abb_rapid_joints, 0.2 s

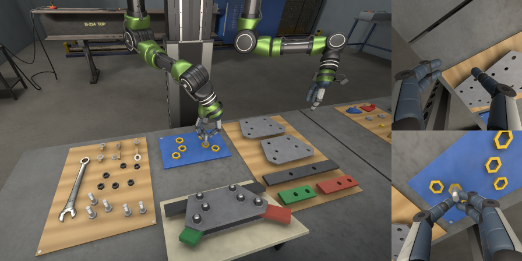R joints -26 -14 102 23 -58 138, 367 -44 59, -1 -5 -100, -48 -88 5, 1, tips 0 -10 145, 12 10 147, -12 5 145. L joints 51 -5 106 40 -96 99, 354 451 131, 0 0 -100, 82 -57 0, 55, tips 0 37 146, 12 -36 146, -12 -36 146. Torso joints 822. Base. Camera 890 -260 537, -74 24 -63, 28 96 4
T_ROB_R: MoveAbsJ [-26.3,-14.4,102.4,23.3,-58.2,137.6], vmax, fine, tool0;
T_ROB_R: g_MoveTo 0.5;
T_ROB_R: Set_thumb [0.0,-10.2,144.8];
T_ROB_R: Set_index [11.5,10.2,146.8];
T_ROB_R: Set_middle [-11.5,4.6,144.9];
T_ROB_L: MoveAbsJ [51.3,-5.5,105.8,39.9,-95.7,99.5], vmax, fine, tool0;
T_ROB_L: g_MoveTo 55.4;
T_ROB_L: Set_thumb [0.0,36.5,145.6];
T_ROB_L: Set_index [11.5,-35.9,146.4];
T_ROB_L: Set_middle [-11.5,-35.9,146.4];
Set_torso [822.1];
Set_base [0.0,0.0,0.0];

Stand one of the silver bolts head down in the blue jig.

T_ROB_R: MoveAbsJ [-26.0,-14.5,102.1,24.4,-58.1,135.4], vmax, fine, tool0;
T_ROB_R: g_MoveTo 0.0;
T_ROB_R: Set_thumb [0.0,-6.9,143.1];
T_ROB_R: Set_index [11.5,3.6,144.2];
T_ROB_R: Set_middle [-11.5,5.2,145.0];
T_ROB_L: g_MoveTo 55.0;
T_ROB_L: Set_thumb [0.0,36.5,145.7];
T_ROB_L: Set_index [11.5,-35.6,146.3];
T_ROB_L: Set_middle [-11.5,-35.6,146.3];
